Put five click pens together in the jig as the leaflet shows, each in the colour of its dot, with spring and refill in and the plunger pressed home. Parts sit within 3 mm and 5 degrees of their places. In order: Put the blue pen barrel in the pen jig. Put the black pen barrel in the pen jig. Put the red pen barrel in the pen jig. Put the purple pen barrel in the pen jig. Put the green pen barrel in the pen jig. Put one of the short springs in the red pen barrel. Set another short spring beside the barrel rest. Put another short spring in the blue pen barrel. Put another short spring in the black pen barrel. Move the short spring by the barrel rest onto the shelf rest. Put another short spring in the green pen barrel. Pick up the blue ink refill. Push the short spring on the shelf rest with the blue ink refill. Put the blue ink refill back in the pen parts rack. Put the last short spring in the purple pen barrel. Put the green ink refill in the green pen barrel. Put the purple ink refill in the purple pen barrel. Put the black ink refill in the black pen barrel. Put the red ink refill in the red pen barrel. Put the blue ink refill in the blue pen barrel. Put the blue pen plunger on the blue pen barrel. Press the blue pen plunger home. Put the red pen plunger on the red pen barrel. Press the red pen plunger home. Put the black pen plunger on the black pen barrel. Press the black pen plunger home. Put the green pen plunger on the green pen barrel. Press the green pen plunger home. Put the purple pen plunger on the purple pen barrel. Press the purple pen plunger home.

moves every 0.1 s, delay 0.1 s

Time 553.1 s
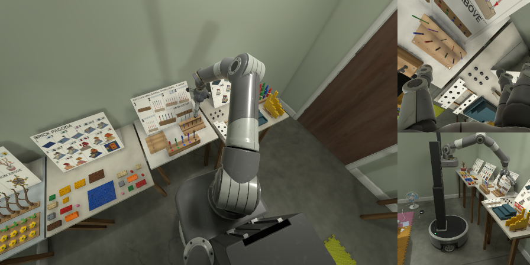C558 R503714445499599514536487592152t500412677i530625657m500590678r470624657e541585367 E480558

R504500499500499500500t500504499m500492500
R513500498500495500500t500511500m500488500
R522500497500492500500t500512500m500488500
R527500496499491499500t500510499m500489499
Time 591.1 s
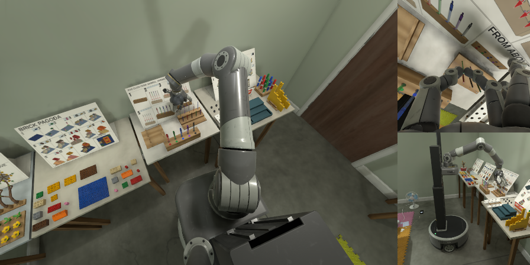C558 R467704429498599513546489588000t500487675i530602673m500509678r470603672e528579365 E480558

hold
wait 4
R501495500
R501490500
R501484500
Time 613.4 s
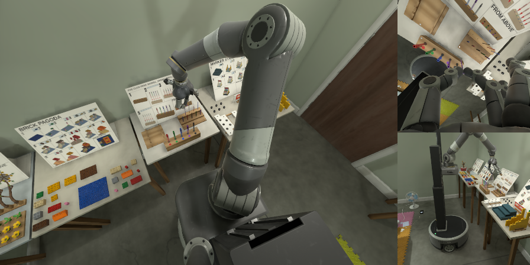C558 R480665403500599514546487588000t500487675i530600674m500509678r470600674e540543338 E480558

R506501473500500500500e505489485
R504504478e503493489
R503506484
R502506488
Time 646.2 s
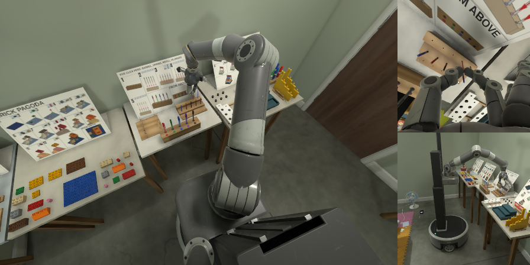C558 R491676442498599513546489588000t500488676i530617663m500510678r470617663e542567358 E480558

Ri500492505r500492505
Ri500492505r500493505
hold
Ri500494503r500495503
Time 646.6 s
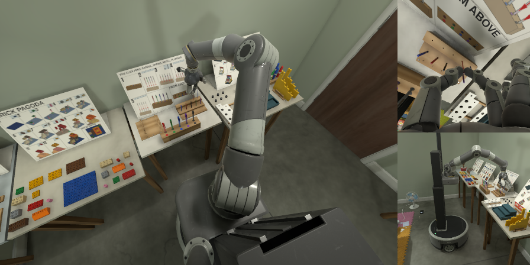C558 R491676442498599513546489588000t500488676i530607670m500510678r470608670e542567358 E480558

Rr500499500
Ri500496502
Rr500499500
Rr500496502
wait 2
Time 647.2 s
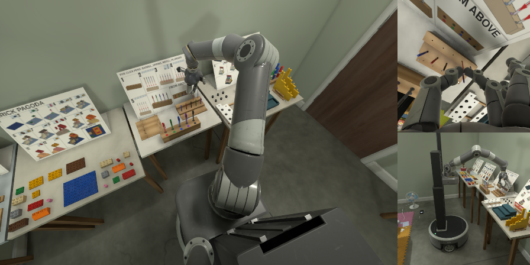C558 R491676442498599513546489588000t500488676i530600674m500510678r470602673e542567358 E480558

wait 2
R500498499
R500493499e501494499
R500486500e500487500
R500480500e500481500
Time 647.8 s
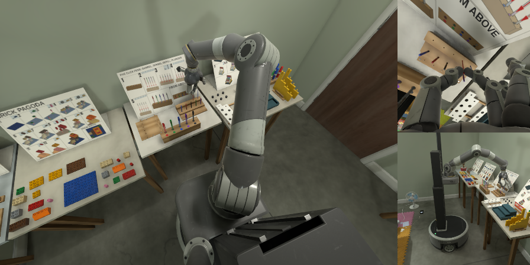C558 R491675442498599513546489588000t500488676i530600674m500510678r470601673e543567358 E480558

R500475500e500477499
R500475500e500477499
R500477500e500478499
R500480500e500480500
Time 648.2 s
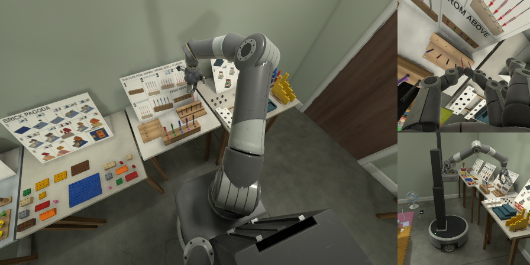C557 R491674442498599513546489588000t500488676i530600674m500510678r470601673e542567357 E480558

R500480500e500480500
R500480500e500480500
R500480500e500480500
R500480500e500480500
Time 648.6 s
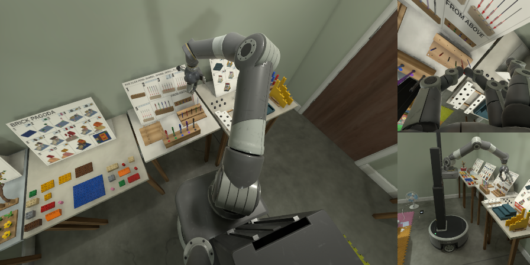C558 R491674442498599513546489588000t500488676i530600674m500510678r470601673e543567357 E480558

R500480500e500480500
R500484500e500482501
R500491500e500487502
R500497500e500494501
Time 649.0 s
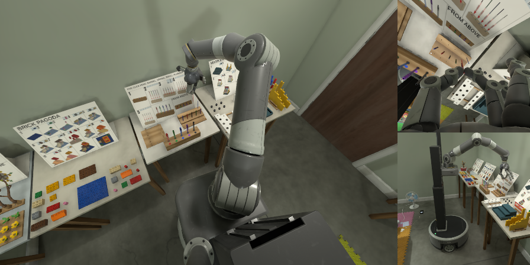C557 R491675442498599514546489588000t500488676i530600674m500510678r470601673e542567357 E480558

hold
hold
R500499500
hold
R499499497
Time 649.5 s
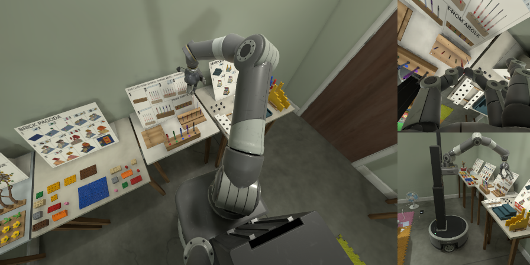C558 R491675442498599513546489588000t500488676i530600674m500510678r470601673e542566358 E480558

R495498490
R491496483
R488493479
R487492476
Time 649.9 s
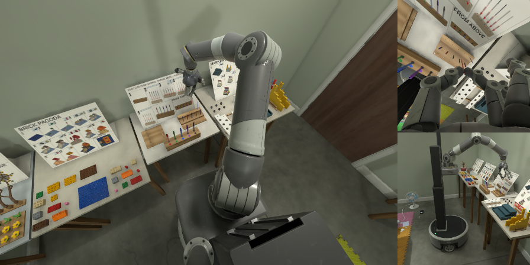C558 R488674437498599514546489588000t500488676i530600674m500510678r470601673e542564356 E480558

R487492475
R487493474499500499500
R487493474
R485493474
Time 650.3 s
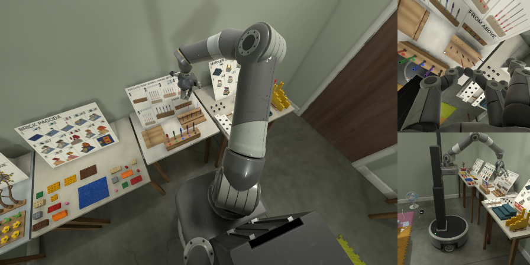C558 R482671425499599513546489588000t500488676i530600674m500510678r470601673e541557351 E480558

R484493474e496488490
R483493474e496489491
R484494475500500499500e494490491
R484495476
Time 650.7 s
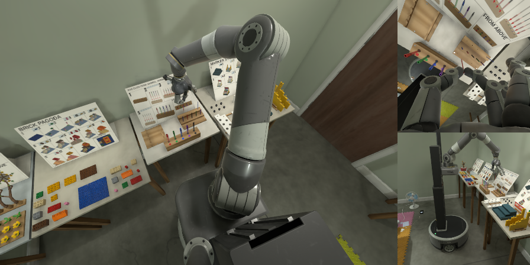C558 R475668414499599514546488588000t500488676i530600674m500510678r470601673e538551346 E480558

R484497475
R484498474t500505498m500494498r500499500
R485498474
R486498474
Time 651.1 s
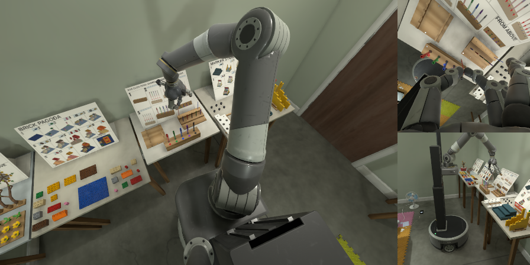C558 R468667403500599514546488588000t500488676i530600674m500510678r470600674e535546342 E480558

R486500473499500499500
R486501472
R486501473e494494495
R486500473e495494495
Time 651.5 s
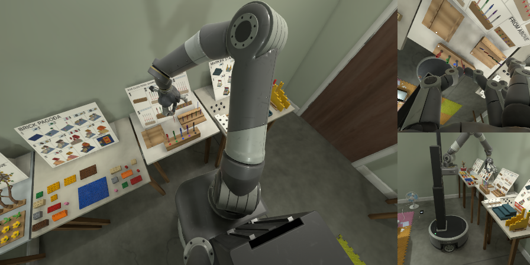C558 R463667392501599513546488588000t500488676i530600674m500510678r470600673e531542338 E480558

R487499474e493494493
R487499474e493494492
R487501475
R489503479
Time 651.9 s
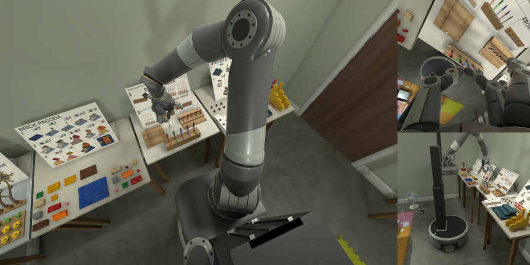C558 R456667379501599513546488588000t500488676i530600674m500510678r470600673e528540335 E480558

R492505484
R493504488
R494503491
R496501494
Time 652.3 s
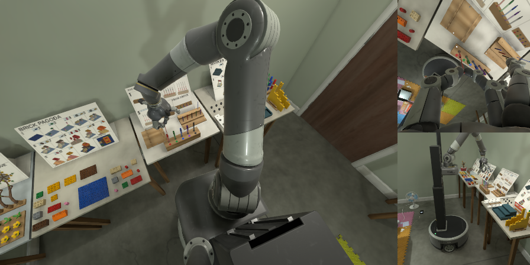C558 R453669373501599513546488588000t500488676i530600674m500510678r470600673e525539334 E480558

hold
hold
hold
hold
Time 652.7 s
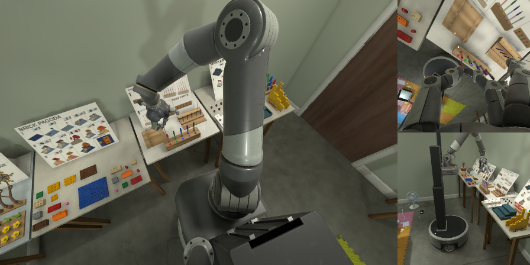C558 R452669372501599513546488588000t500488676i530600674m500510678r470600673e524539334 E480558

hold
R500500500
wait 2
R500501501501500500500
R499501503502500499500
R499501501
R499502499501500499500
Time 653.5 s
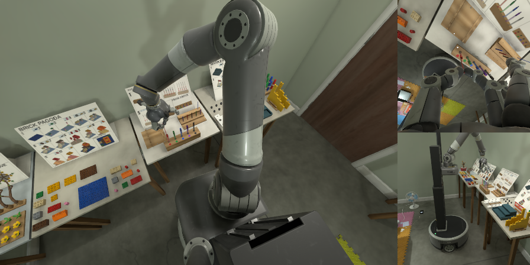C558 R452669372502599514546487588000t500488676i530600674m500510678r470600673e523539334 E480558

hold
hold
hold
hold
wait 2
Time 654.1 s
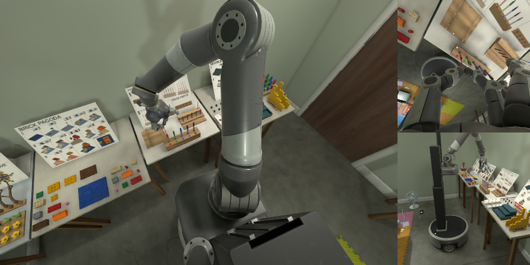C558 R452670372502599515546485588000t500488676i530600674m500510678r470600673e522539334 E480558

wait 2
R501501500
R500507500e502507501
R500515500e502516500
R500521500e501521500
R500525500e499522502
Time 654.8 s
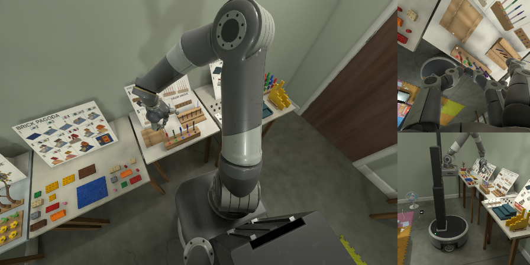C558 R452670372502599515546485588000t500488676i530600674m500510678r470600673e522538334 E480558

R500525500e499522502
R500522500e500521500
R500520500e501520499
R500520500e501520499
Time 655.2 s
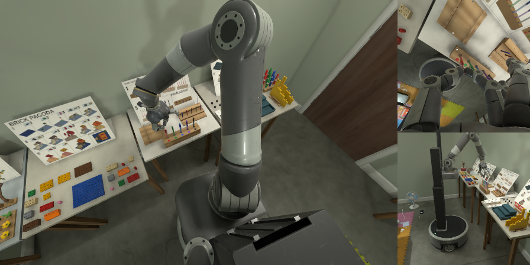C558 R452671372502599515546485588000t500488676i530600674m500510678r470600673e522538335 E480558

R500520500e501520499
R500517500e502519498
R500510500e502514497
hold
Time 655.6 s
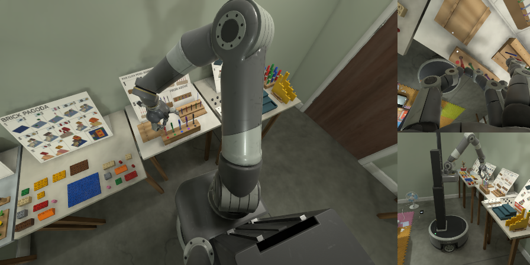C558 R452670372502599515545485588000t500488676i530600674m500510678r470600673e522538334 E480558

hold
R500501500
hold
hold
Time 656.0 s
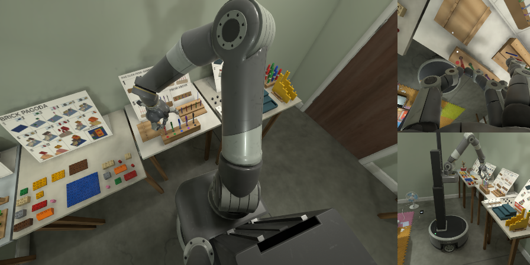C558 R452670372502599515546485588000t500488676i530600674m500510678r470600673e522539334 E480558

hold
hold
hold
hold
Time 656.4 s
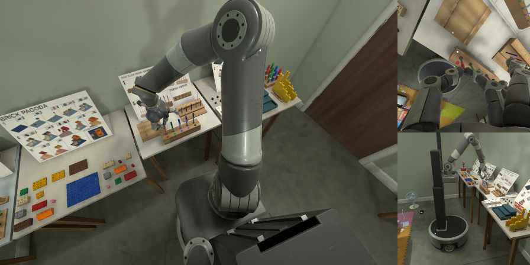C558 R452670372502599515546485588000t500488676i530600674m500510678r470600673e522539334 E480558

hold
Rt500502499m500496498
Rt500501500m500499500
Rt500499500m500501500
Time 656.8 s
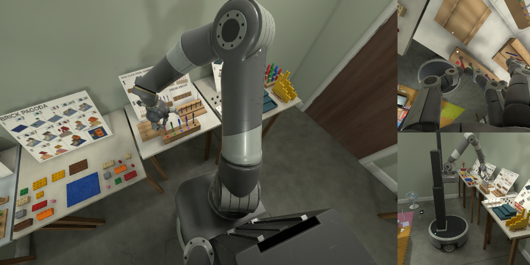C558 R452670372502599515546485588000t500488676i530600674m500510678r470600673e522539334 E480558

Rt500497500m500503500
Rt500496500m500504500
Rt500494500i500504498m500505500r500504498
Rt500496500i500514492m500504500r500513492
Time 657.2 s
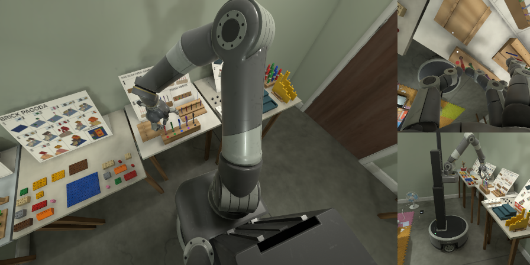C558 R452670372502599515546485588005t500485676i530600674m500514679r470600673e522539334 E480558

Rt500497500i500516490r500516490
Ri500516489r500515490
Ri500512491r500511493
Ri500508493r500508494
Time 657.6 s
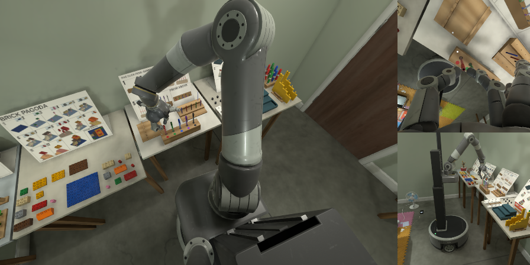C558 R452670372502599515546485588011t500482676i530618663m500517678r470617663e522539334 E480558

Ri500504496r500506495
Ri500503497
Ri500503497
Ri500503497
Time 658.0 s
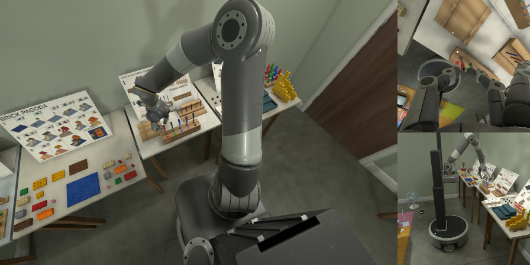C558 R452670372502599515546485588012t500482676i530620661m500517679r470624657e522539334 E480558

Ri500503497
Ri500503497
Ri500503497
hold
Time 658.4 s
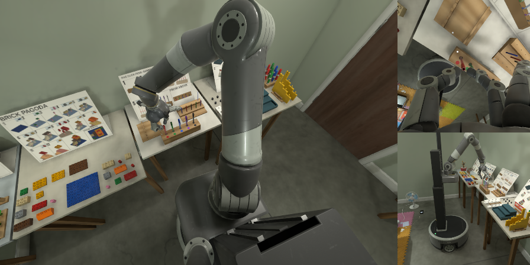C558 R452670372502599515546485588012t500482676i530618662m500517679r470624657e522539334 E480558

Ri500507494
R501498501
R503492505
R507487511
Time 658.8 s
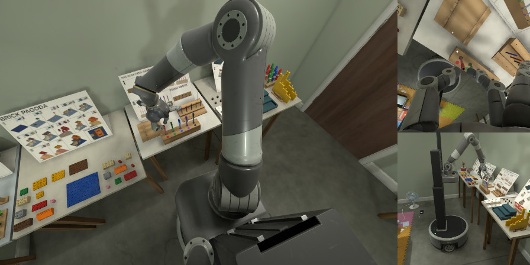C558 R452669372502599515546485588012t500482676i530623659m500517679r470624657e523539334 E480558

R512488521
R517492528500500501500
R519495530
R519496530e515507508
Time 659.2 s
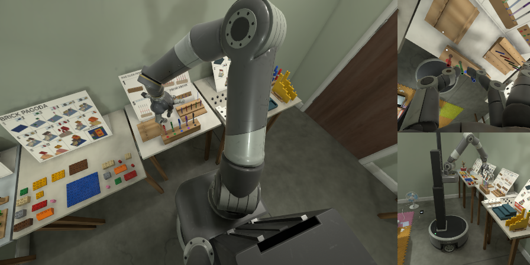C558 R458664382502599515546486588012t500482676i530625657m500517678r470624657e527538333 E480558

R519498531500500501500e515509511
R520501533499500501500
R521502533
R520502532
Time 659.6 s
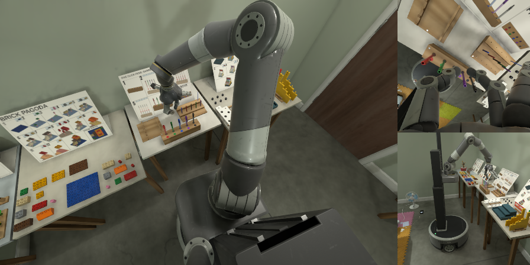C558 R466664396500599514546487588012t500482676i530625657m500517678r470624657e533541337 E480558

R521502531500500501500
R521504529
R520505530
R518505530e510514512
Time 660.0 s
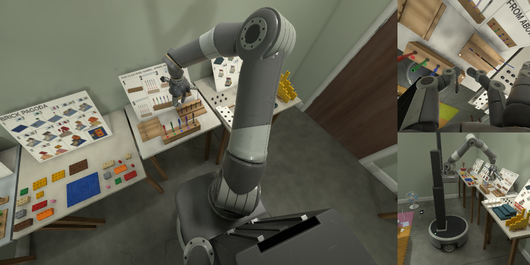C558 R475666410499599513546488588012t500482676i530625657m500517679r470624657e538546342 E480558

R519505530
R521505530500500501500
R521504531
R521504531
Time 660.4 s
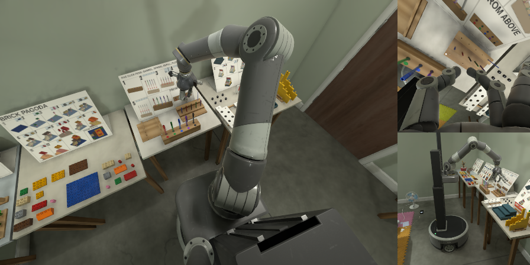C558 R484667423499599513546489588012t500482676i530625657m500517679r470624657e542552347 E480558

R521505531
R521507530
R519509529e507520513
R516510526
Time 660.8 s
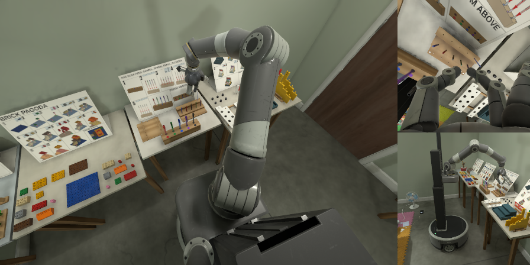C558 R493670437498599513546489588012t500482676i530625657m500517679r470624657e544559352 E480558

R513511520
R508511515
R505511510
R503509507
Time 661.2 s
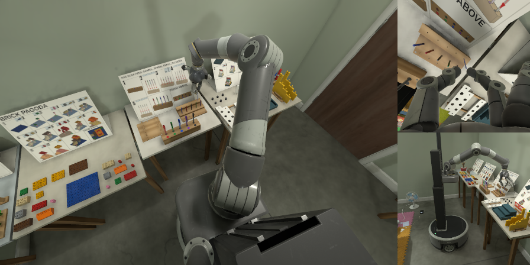C558 R498675445498599513546489588012t500482676i530625657m500517679r470624657e545567357 E480558

hold
R500501500
hold
R500500500500500501500
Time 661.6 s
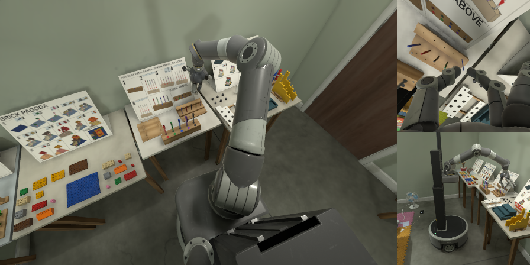C558 R499677446499599513546489588012t500482676i530625657m500517679r470624657e545569359 E480558

hold
hold
hold
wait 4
R501503500
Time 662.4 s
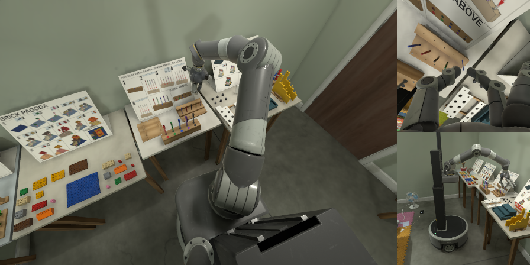C558 R499677446498599513546489588012t500482676i530625657m500517679r470624657e546569359 E480558

R501507499
R501509499
R500508500
R500506500
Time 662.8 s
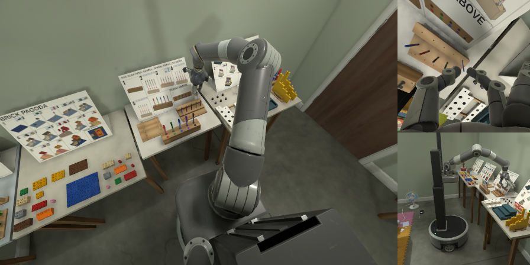C558 R499680446498599513546489588012t500482676i530625657m500517679r470624657e546570359 E480558

R500504500
hold
hold
hold
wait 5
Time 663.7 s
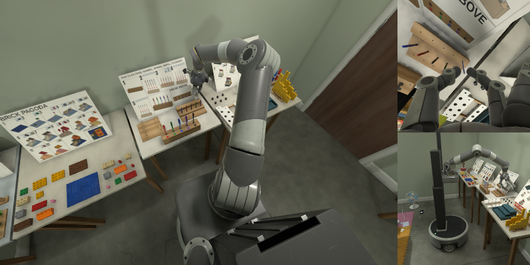C558 R499681446498599513546489588012t500482676i530625657m500517679r470624657e546571360 E480558

Rt500505500m500494500
hold
Rt500505500m500494499
Rt500505500m500494499
Rt500505500m500495500
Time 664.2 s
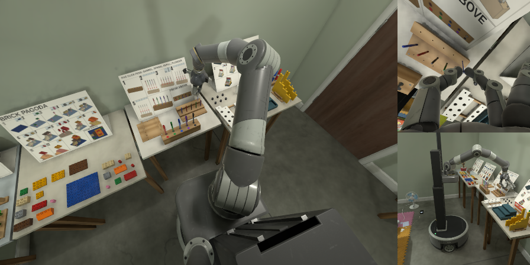C558 R499681446498599513546489588001t500486676i530625657m500511678r470624657e546571360 E480558

Rt500501500m500499500
Rt500503498i500498502m500494497r500497503
Ri500494505m500493496r500493506
Rt500505498i500492507m500491497
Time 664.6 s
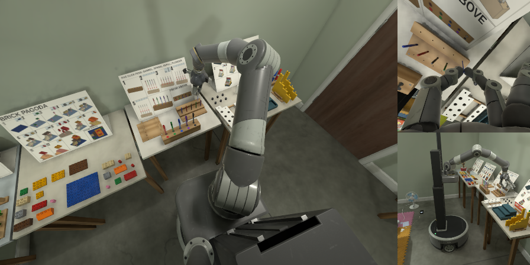C558 R499681446498599513546489588000t500487676i530624658m500510678r470624658e546571360 E480558

Ri500492507m500493497r500492506
Ri500492506r500492506
Rt500505498i500495504m500493497r500492506
Ri500496503r500492505
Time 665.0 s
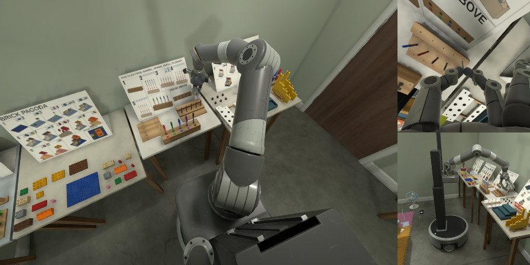C558 R499681446498599513546489588000t500488676i530614666m500509678r470614666e546571360 E480558

Ri500496503r500494504
Ri500499501r500495503
Rr500495503
hold
hold
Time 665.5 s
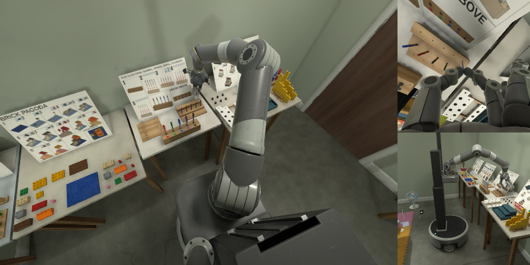C558 R499681446498599513546489588000t500488676i530611668m500509678r470605672e546571360 E480558

hold
Rr500498501
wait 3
R500498500
R500493500e501494500
R500485500e501486500
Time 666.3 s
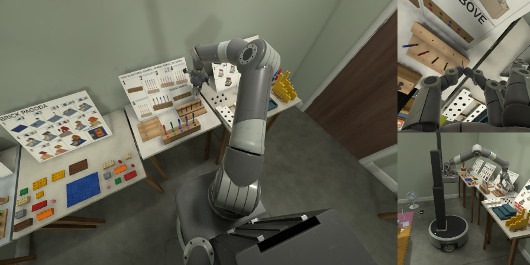C558 R499681446498599513546489588000t500488676i530611668m500509678r470602673e546571359 E480558

R501479500e500480500
R500476499e500477499
R500476500e500477499
R500478500e500479500
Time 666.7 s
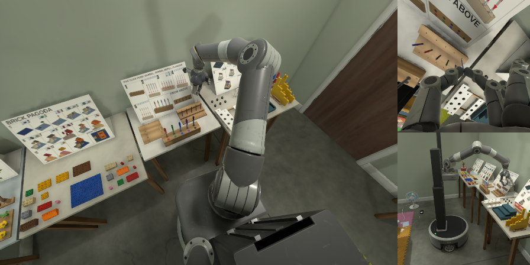C558 R499680446498599513546489588000t500488676i530611668m500509678r470602673e546571359 E480558

R500480500e500480500
R500481500e500480500
R500479500e500479500
R500481500e500480501
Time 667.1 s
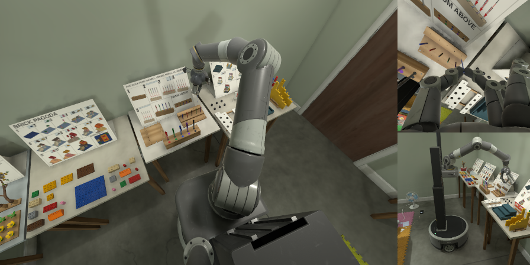C558 R499680446498599513546489588000t500488676i530611668m500509678r470602673e546571359 E480558

R500487500e500484502
hold
hold
hold
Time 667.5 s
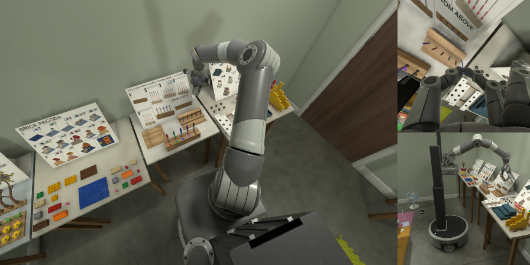C557 R499682446498599513546489588000t500488676i530611668m500509678r470602673e546571360 E480558

hold
hold
R498495494
R495490487
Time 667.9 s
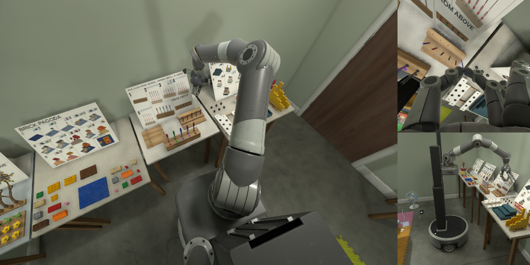C558 R499681446498599513546489588000t500488676i530611668m500509678r470602673e546571360 E480558

R492486481
R490486477500500499500
R489486475
R488487472
